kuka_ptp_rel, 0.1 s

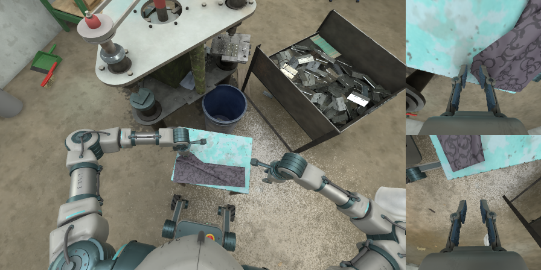R joints 79 62 -71 130 73 -92 -16, 420 -249 606, -2 0 -100, 99 -16 -2, 29. L joints 93 38 -99 108 69 -76 1, 488 137 512, 0 0 -100, -95 -30 0, 26. Torso joints 97. Base. Head 10 69. Camera 280 9 1350, 35 6 -93, 17 -98 0

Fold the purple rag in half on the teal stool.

L: GRIP(31.8)
